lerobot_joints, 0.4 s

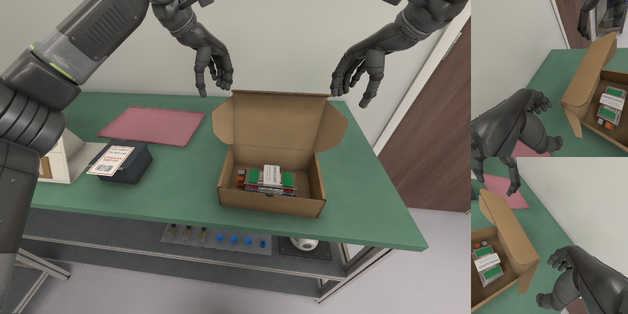R joints 114 35 -73 72 92 -87 13, 603 -169 245, -14 2 -99, 87 47 -12, 61, tips 15 9 125, 21 85 126, 4 85 125, -13 85 122, -28 87 109. L joints 113 30 -70 68 91 -88 10, 611 140 246, -14 -2 -99, -84 53 11, 60, tips 15 -9 125, 21 -85 125, 4 -85 125, -13 -85 122, -27 -87 109. Torso joints 181. Base. Head 9 34. Camera 166 14 447, 71 13 -69, 15 -99 -3
{"right_j1.pos": 114.0, "right_j2.pos": 34.7, "right_j3.pos": -72.5, "right_j4.pos": 72.4, "right_j5.pos": 92.0, "right_j6.pos": -87.3, "right_j7.pos": 13.5, "right_grip.pos": 63, "right_thumb_x.pos": 14.9, "right_thumb_y.pos": 9.1, "right_thumb_z.pos": 124.5, "right_index_x.pos": 20.7, "right_index_y.pos": 85.0, "right_index_z.pos": 125.6, "right_middle_x.pos": 4.0, "right_middle_y.pos": 84.7, "right_middle_z.pos": 125.2, "right_ring_x.pos": -12.8, "right_ring_y.pos": 85.2, "right_ring_z.pos": 121.7, "right_little_x.pos": -27.9, "right_little_y.pos": 87.4, "right_little_z.pos": 109.4, "left_j1.pos": 112.7, "left_j2.pos": 29.9, "left_j3.pos": -70.1, "left_j4.pos": 68.4, "left_j5.pos": 91.2, "left_j6.pos": -87.6, "left_j7.pos": 10.3, "left_grip.pos": 63, "left_thumb_x.pos": 14.7, "left_thumb_y.pos": -9.2, "left_thumb_z.pos": 124.5, "left_index_x.pos": 21.1, "left_index_y.pos": -84.5, "left_index_z.pos": 125.5, "left_middle_x.pos": 4.1, "left_middle_y.pos": -84.8, "left_middle_z.pos": 125.4, "left_ring_x.pos": -12.6, "left_ring_y.pos": -85.2, "left_ring_z.pos": 121.6, "left_little_x.pos": -27.4, "left_little_y.pos": -87.0, "left_little_z.pos": 109.2, "t1.pos": 181.0, "forward.pos": 0.0, "left.pos": 0.0, "turn_left.pos": 0.0, "pan.pos": 9.0, "tilt.pos": 33.9}

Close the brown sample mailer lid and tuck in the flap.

{"right_j1.pos": 114.0, "right_j2.pos": 26.6, "right_j3.pos": -73.5, "right_j4.pos": 62.6, "right_j5.pos": 92.8, "right_j6.pos": -91.0, "right_j7.pos": -1.7, "right_grip.pos": 64, "right_thumb_x.pos": 14.9, "right_thumb_y.pos": 8.8, "right_thumb_z.pos": 124.5, "right_index_x.pos": 20.6, "right_index_y.pos": 85.3, "right_index_z.pos": 125.6, "right_middle_x.pos": 4.1, "right_middle_y.pos": 85.0, "right_middle_z.pos": 125.2, "right_ring_x.pos": -12.8, "right_ring_y.pos": 85.5, "right_ring_z.pos": 121.7, "right_little_x.pos": -27.7, "right_little_y.pos": 87.3, "right_little_z.pos": 109.4, "left_j1.pos": 113.2, "left_j2.pos": 21.4, "left_j3.pos": -71.3, "left_j4.pos": 57.5, "left_j5.pos": 91.8, "left_j6.pos": -91.4, "left_j7.pos": -5.2, "left_grip.pos": 64, "left_thumb_x.pos": 14.8, "left_thumb_y.pos": -9.0, "left_thumb_z.pos": 124.5, "left_index_x.pos": 21.0, "left_index_y.pos": -84.8, "left_index_z.pos": 125.5, "left_middle_x.pos": 4.1, "left_middle_y.pos": -85.1, "left_middle_z.pos": 125.4, "left_ring_x.pos": -12.6, "left_ring_y.pos": -85.5, "left_ring_z.pos": 121.6, "left_little_x.pos": -27.4, "left_little_y.pos": -86.9, "left_little_z.pos": 109.2, "t1.pos": 181.0, "forward.pos": 0.0, "left.pos": 0.1, "turn_left.pos": 0.0, "pan.pos": 9.0, "tilt.pos": 33.9}
